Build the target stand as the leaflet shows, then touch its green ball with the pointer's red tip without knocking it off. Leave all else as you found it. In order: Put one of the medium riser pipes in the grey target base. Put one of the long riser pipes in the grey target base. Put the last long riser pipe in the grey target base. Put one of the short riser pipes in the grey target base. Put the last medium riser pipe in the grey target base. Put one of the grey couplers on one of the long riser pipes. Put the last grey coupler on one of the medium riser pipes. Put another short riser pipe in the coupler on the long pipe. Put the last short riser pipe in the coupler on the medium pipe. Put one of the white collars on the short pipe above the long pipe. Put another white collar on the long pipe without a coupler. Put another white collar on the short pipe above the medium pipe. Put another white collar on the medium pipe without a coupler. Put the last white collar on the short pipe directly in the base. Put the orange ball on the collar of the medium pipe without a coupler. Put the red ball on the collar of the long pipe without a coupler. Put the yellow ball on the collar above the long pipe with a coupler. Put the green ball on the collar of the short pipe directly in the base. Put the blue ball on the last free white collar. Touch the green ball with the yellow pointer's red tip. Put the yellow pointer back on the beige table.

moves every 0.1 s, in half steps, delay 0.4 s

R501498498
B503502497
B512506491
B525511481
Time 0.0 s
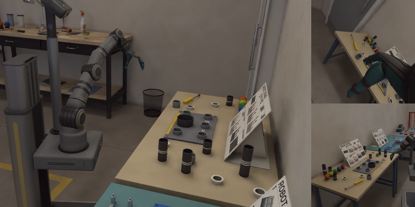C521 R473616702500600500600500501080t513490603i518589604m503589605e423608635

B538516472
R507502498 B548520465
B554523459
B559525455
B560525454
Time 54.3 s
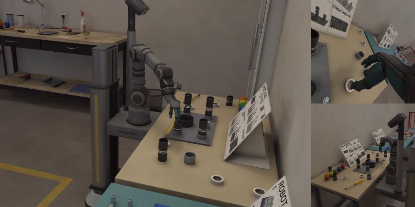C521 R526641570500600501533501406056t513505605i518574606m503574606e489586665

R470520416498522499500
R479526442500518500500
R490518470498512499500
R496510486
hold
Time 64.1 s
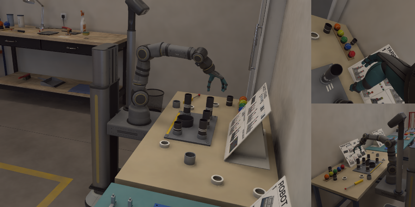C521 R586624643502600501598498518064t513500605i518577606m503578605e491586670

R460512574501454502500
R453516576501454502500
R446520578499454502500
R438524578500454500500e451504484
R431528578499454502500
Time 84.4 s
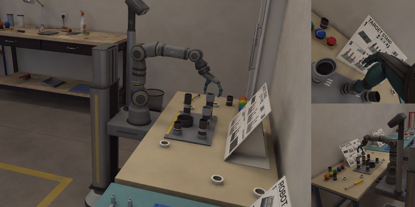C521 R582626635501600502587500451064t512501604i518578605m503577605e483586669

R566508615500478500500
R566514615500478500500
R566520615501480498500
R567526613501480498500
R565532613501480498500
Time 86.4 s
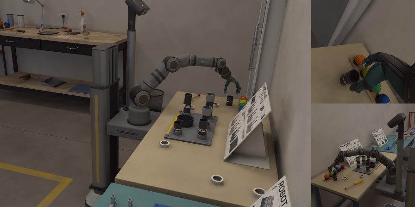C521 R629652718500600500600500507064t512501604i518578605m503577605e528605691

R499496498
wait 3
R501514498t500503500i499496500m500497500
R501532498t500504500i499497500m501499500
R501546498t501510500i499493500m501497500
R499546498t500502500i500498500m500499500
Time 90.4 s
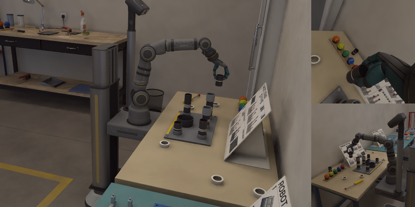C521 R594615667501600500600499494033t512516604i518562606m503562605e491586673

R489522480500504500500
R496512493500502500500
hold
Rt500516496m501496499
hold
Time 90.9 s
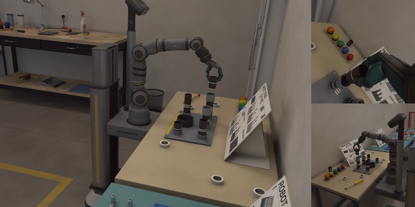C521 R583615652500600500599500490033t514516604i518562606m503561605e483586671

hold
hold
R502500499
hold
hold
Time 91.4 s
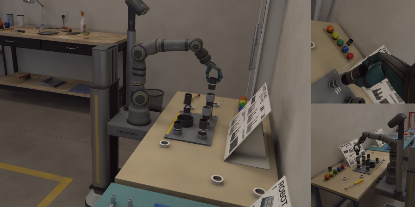C521 R583616652500600500599500489033t513516604i518562606m503562605e483586671

hold
R500514500504500499500
R499528502507500496500
R498536501
R498532499
R500528500
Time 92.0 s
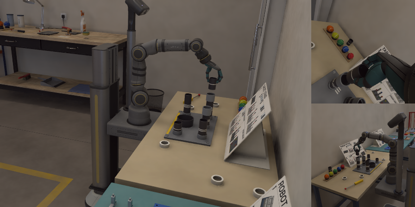C521 R584616652500600500599500489033t512516604i518562606m503562605e483586671

R501524498
R501524498
R501524498
R500522500
R500518500
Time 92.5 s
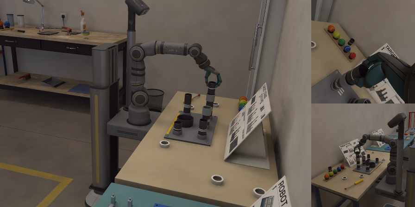C521 R583622653502600503599498489033t512516604i518562606m503562605e481586670

hold
hold
R502504499
hold
hold
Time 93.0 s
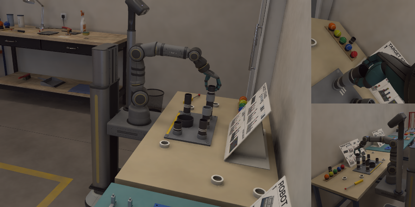C521 R583628653502600503599498489033t512516604i518562606m503562605e480586670

R501502498t502512498i499491498m500497499
R501500498t501504500i500497500m500499500
Rt500499500i500501500m500501500
Rt500499500
Rt500499500i500502500m500502500
Rt500498500i500502500m500503500
Rt500495500i500507500m500506500
R500496500t500490500i500510500m500509500
R500476500t500493500m500508500
R504452501502502499500
R517436513509512492500
R535438529515522486500
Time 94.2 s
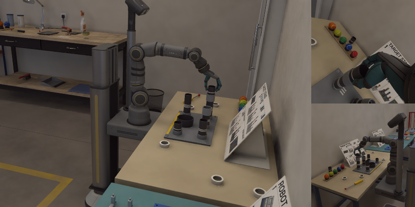C521 R583628653502600503599498489041t512512604i518565606m503566605e480586670

R563462548518530480500
R588492555518532480500
R607518556518530480500
R615532550518528480500
R617540542518524482500
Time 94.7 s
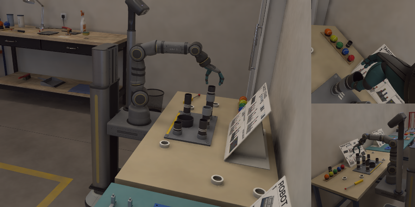C521 R587617656508599508598494480056t512505604i518574606m503573605e483586671

R618544537516522482500
R620548531513522483500
R621550527513520485500
R623552521513520485500e606548531
R622554519510518486500
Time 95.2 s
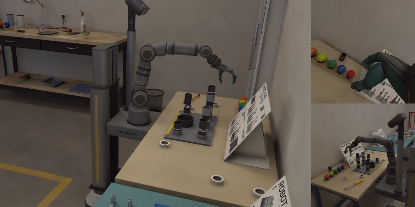C521 R609621667523596518590486459056t512505604i518574606m503574605e496587673

R620558516510518486500
R617562513510518486500
R610568509511518484500
R600570508510518486500
R574568505510516488500
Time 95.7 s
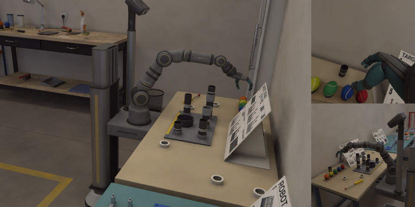C521 R640633675537590523580481443056t512505604i518574606m503574605e524599680

R545560503507512490500
R521538500
hold
hold
hold
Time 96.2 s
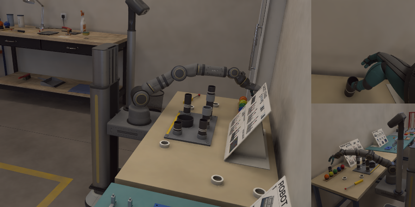C521 R662648677548584524570480431056t512505604i518574606m503574605e542620682

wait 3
R499498498
hold
hold
R499498498
hold
hold
R498516499
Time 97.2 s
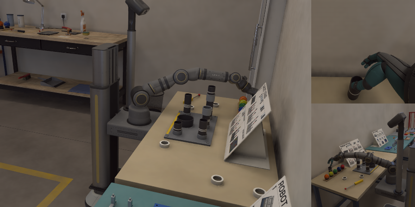C521 R664651677550583524568479430056t512505604i518574606m503574605e542622682

R496532499
R496548499
R498548499
R498542499
R498530499
R498518499
hold
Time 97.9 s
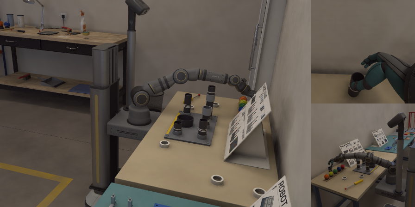C521 R663657677550583524568479430056t512505604i518574606m503574605e542621684

hold
hold
R501500498t500504500i500499499m500497500
R501502498t500510500i500494499m500492500
Rt500513500i500489500m500488500
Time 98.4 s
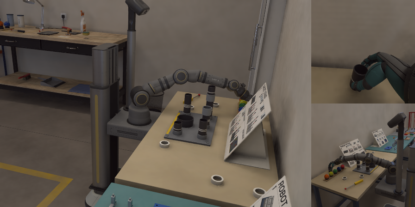C521 R663663677550583524568479430056t512505604i518574606m503574605e542622685

Rt500512500i500487500m500488500
Rt500510500i500488500m500488500
R499494498t501501500i500499500m500501500
R499476498t501508498i500497499m500501499
R497452497500502500500t501516496i499494498m501499498
R486422492t501516496i499491498m501496498
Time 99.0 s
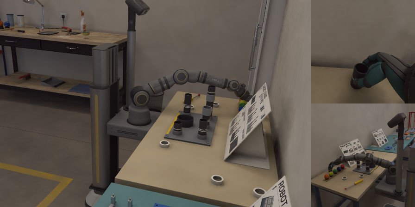C521 R663663677550583524568479430036t512515605i518565606m503563605e542623685

R470404481499504502500t501516497i499489498m500493499
R449398467499504502500i500488498m500493499
R431404457497504503500
R415418448497504503500
R408428444497506503500
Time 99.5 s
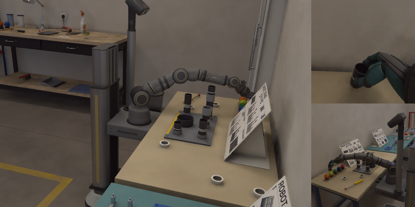C521 R662654676551583524567479429034t513517604i518565605m504563605e540617684

R401440438
R399446437499506504500
R396454434
R394460434499506504500
R392466433499506504500
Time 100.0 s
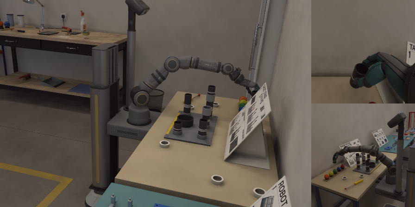C521 R645634666550584520565479427034t512516604i518563605m503562605e523598681

R392468433496506505500
R392472433
R391476431497504503500
R391480431499506504500
R391484431499506504500
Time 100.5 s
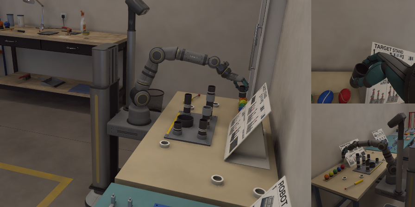C521 R621625651550585517562479424034t512516604i518563605m503562605e501588675

R391488431498506506500
R391492431496506505500
R394500434496506505500
R403508439497506503500
R430522455499506504500
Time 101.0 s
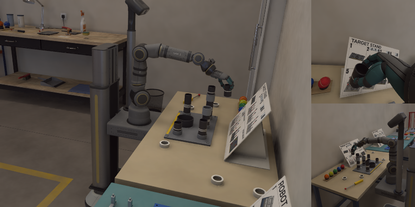C521 R599620637549586514560479423034t512516604i518563605m503562605e483586668

R458530473
R484526489
R495514494499502502500
hold
R501500498
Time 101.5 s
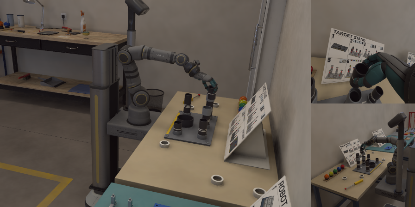C521 R576621623547587511557479421034t512516604i518563605m503562605e464589665

hold
hold
hold
R504500501
hold
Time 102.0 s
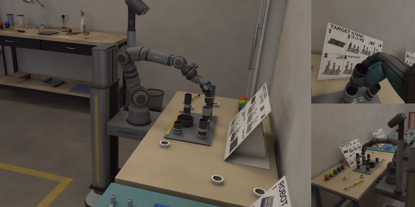C521 R574624622546588510556479420034t512516604i518563605m503562605e463590665

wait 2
R502514501505500504500
R501528502508500507500
R502536501508500507500
R500532500
R500528500t502517496i499490498
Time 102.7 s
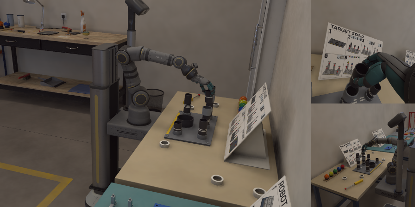C521 R574625622546588510556480420034t512516604i518563605m503562605e463589665

R500526500
R502526499
R502524499
R502522499
R501518498
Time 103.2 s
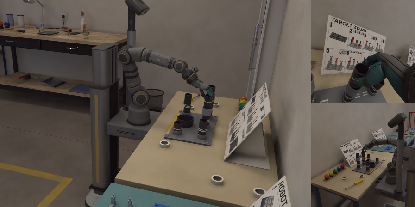C521 R574632623543589513557485419034t513516604i518563605m503562605e465589665

R501512498
hold
hold
hold
R500502500t500508498i499495499m500497499
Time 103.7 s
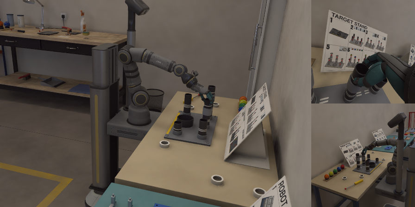C521 R574636622543589513557484419034t513517604i518563605m503562605e466589666

R502500501t499500500i500499500m500499500
Rt500499500i500501500m500501500
Rt500499500i500502500m500502500
Rt500499500i500502500m500503500
R501500498t500498500i500503500m500503500
Rt500491500i500508500m500508500
R501496498t500487500i500513500m500513500
R500478500i500509500
R502454501500498500500
R503424503498494501500e488506484
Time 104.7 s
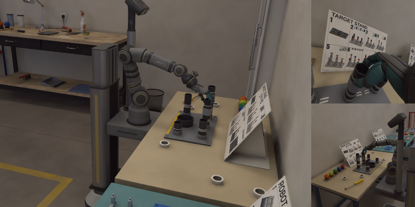C521 R574636622543589513557485419040t513514604i518567605m503566605e466589666

R507404512497488503500i499500500
R514396531494480507500
R524402555491472508500
R533426580489466509500
R538454599486462511500
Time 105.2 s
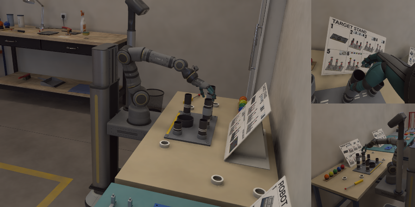C521 R575625623542590514559484421064t513501604i518577605m503578605e464589663

R541486610486460511500
R544508613486460511500
R544526613489462509500e534494499
R543538610489464509500
R541548608491466510500
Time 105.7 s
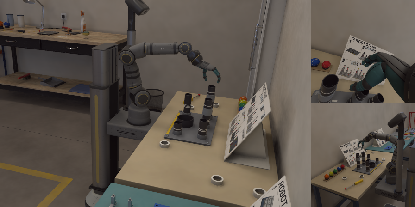C521 R581610641531594515579483441064t513501604i517577605m503578605e469588662

R540554605491468510500
R539560603491468508500
R537564600490468507500
R536570598490468507500
R537572596491468508500
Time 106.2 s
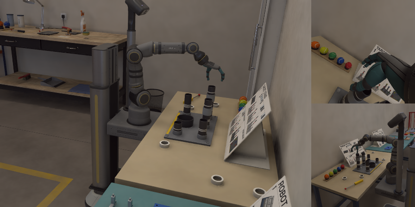C521 R589617665521597514592485464064t513501604i517577605m503578605e476587663

R536576592491470508500
R534580589491470508500
R532584584491470508500
R530588582491470508500
R527590572491470508500
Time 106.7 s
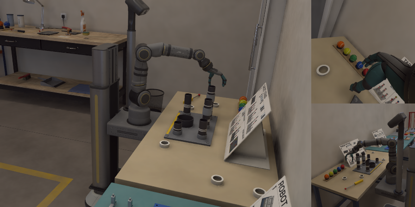C521 R597633688511599509599490490064t513501604i517577605m503578605e487586670

R522592561491472508500
R515580540494478505500
R510564524495484503500
R504536509498490501500
hold
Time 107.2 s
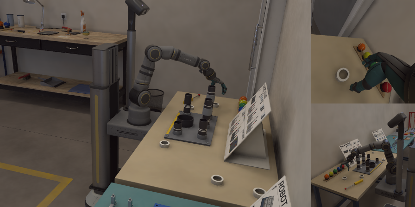C521 R604655708502600502599498516064t513501604i517577605m503578605e504589684

R501502498
hold
hold
R499518498
R497534497
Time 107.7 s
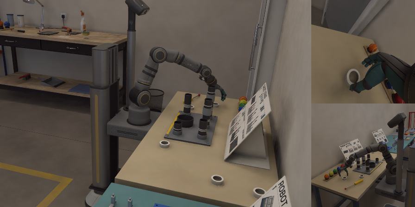C521 R605663711500600500597500524064t513501604i517577605m503578605e508591686

R497544497
R499536498
R498524499
hold
hold
hold
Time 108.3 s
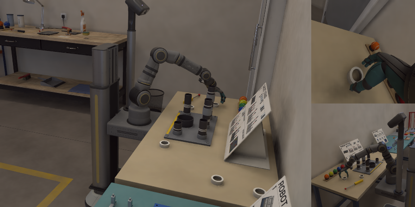C521 R605669711500600500597500524064t513501604i517577605m503578605e510592687

hold
hold
hold
R499498496
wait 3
R500500500t500504500i500497500m500497500
R500502500t500509500i500491500m500492500
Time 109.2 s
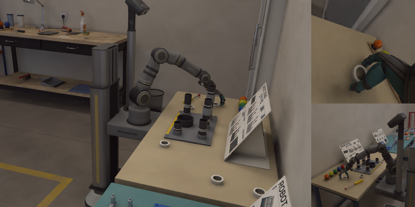C521 R605671711500600500597500524064t513501604i517577605m503578605e510592687

Rt500513500i500487500m500488500
Rt500512500i500488500m500488500
Rt500511500i500488500m500488500
R501496498t500498500i500501500m500488500
R501478498t500503500i500498500m501500500
R499454496t501511499i500495499m501501499
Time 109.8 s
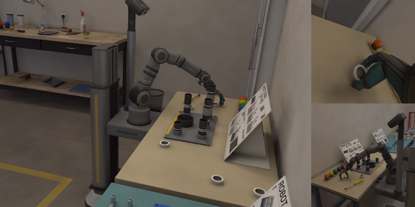C521 R605672711500600500597500524046t513510604i517568605m503569605e510592687

R498422491500502500500t501520497i500490498m501500498
R496400486500504500500m500497498
R491388474500506500500t501518497i500488498m500493499
R486384463500508500500i499487498m500493499
R482386449500510500500
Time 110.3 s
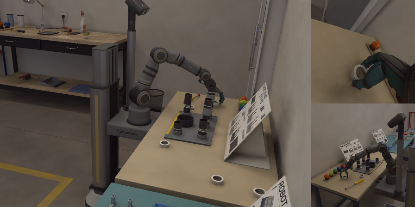C521 R605667710500600500597500524042t513511605i518565605m504566606e509592686

R478392439499510502500
R475400428499512502500
R473406419499512502500
R469414412500514500500
R467420407500514500500
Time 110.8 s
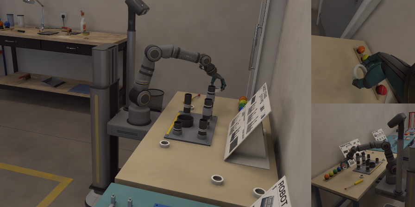C521 R601639701501600500599499517040t513512604i518565605m503565605e499587680

R466430403500514500500
R465436398500514500500
R462444393499514502500
R461450391499516502500
R461464391499518502500e478500477
